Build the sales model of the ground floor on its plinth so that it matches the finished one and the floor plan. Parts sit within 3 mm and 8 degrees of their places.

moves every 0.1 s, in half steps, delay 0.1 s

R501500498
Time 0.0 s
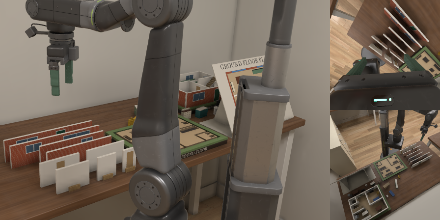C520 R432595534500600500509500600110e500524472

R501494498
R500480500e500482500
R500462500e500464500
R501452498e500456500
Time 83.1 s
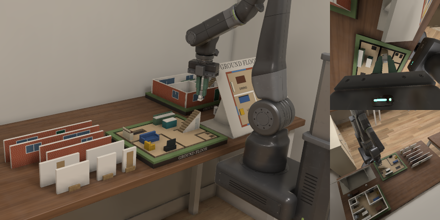C520 R545629631500600501587500450014e586511574

R546576420500540500500
R548574426498538501500
R537564442498528501500
R521552460500518500500
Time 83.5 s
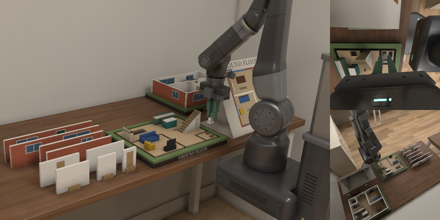C520 R555645615500600500569500427014e587510572

R508534477500510500500
R503520488
R502512496
R502508499
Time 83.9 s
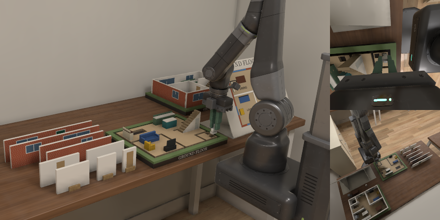C520 R556652610500600500564500423014e581511575

R500504500500502500500
hold
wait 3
R501500502
R500500503
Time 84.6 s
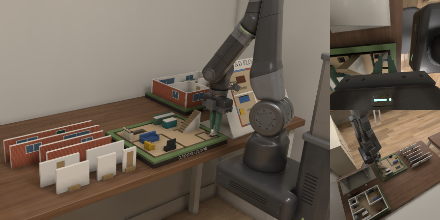C520 R556653611500600500563500423014e580511576

hold
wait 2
R500500500
R497502500500498500500
R494502499
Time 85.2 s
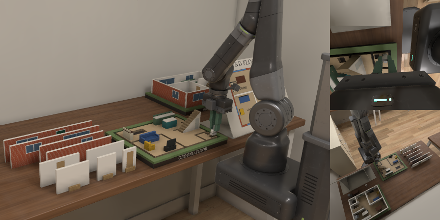C520 R556653611500600500564500423014e580512576

hold
R499504498
R500508500
R502510499
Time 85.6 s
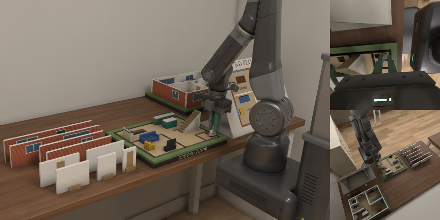C520 R555654611500600500564500423014e578512577

R502510499
R502510499
R503512500
R503508500
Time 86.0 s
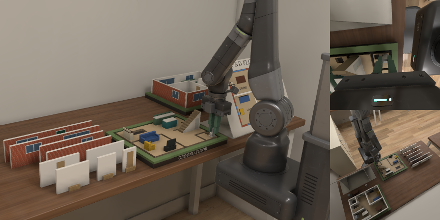C520 R555656611500600500564501423014e576512578

hold
hold
R502502499500500500515
R502500499500500500509
hold
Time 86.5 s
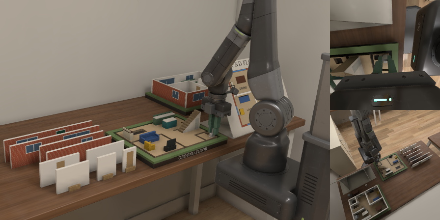C520 R555657611500600500564500423014e574513579

hold
hold
hold
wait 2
R501478502
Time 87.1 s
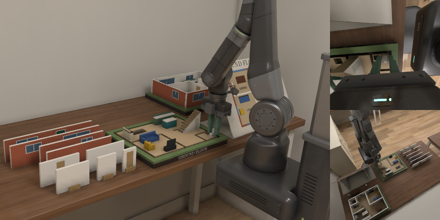C520 R556657611500600500564500423023e574513579

R502452506
R503422515
R507402527500500500519
R514392540
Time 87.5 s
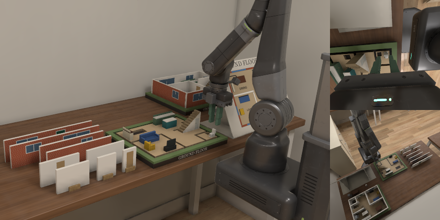C520 R556644613500600500564500423023e586511572

R521392549
R523390553
R526386553
R526384553
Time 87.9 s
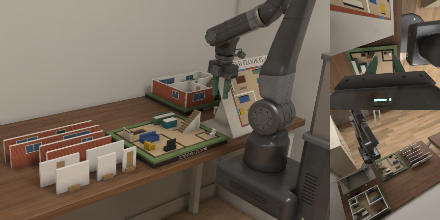C520 R560621623499600500564501423042e602510559

R522390555
R521412564
R523440577
R527470596
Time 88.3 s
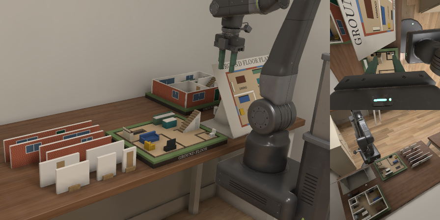C520 R566599635499600500564501423042e603511555

R532492610500502497500
R538502618
R542504620
R543504619
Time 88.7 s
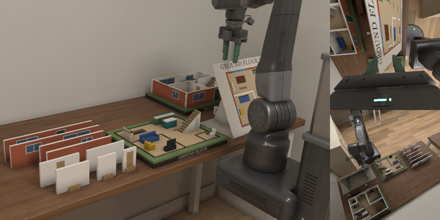C520 R573597659500600500563500423042e593510570

R542506617
R540504611
R538506601
R531526581
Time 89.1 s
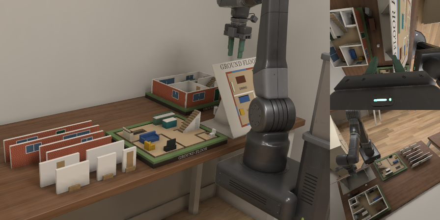C520 R582598683500600500563500423042e588513592

R523554567
R520578562
R520596559500502500500
R518608553
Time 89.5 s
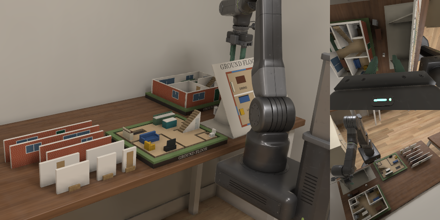C520 R587611698500600499563499423042e587519609

R516614543
R512618533
R511618529
R510608525
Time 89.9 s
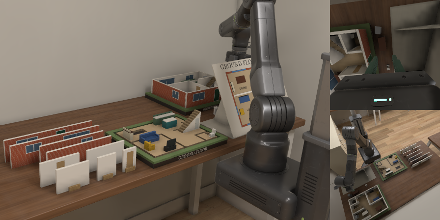C520 R590636707500600499563499422042e586529626

R508590521
R505560514
R503536505
R502516499
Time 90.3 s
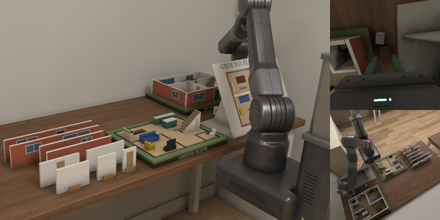C520 R592653712500600499563499422042e585538638

hold
hold
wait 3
R499496496
hold
